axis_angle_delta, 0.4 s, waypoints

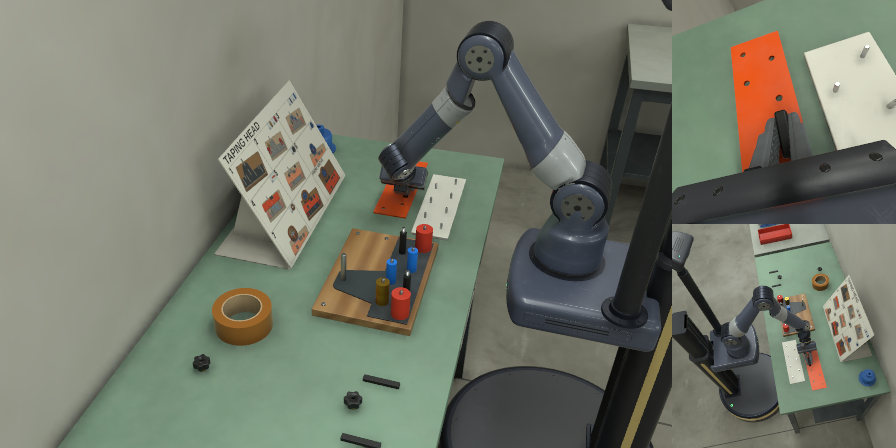R 469 -194 24, 1 -69 -72, -100 -1 0, 14. Base. Camera 167 1325 997, 26 -77 -58, -95 -31 -1

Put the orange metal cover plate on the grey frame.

position: 0.0 0.7 7.0; rotation: 0.00 -0.27 0.96 3.9; gripper: 0.0
base: 0.0 0.0 0.0
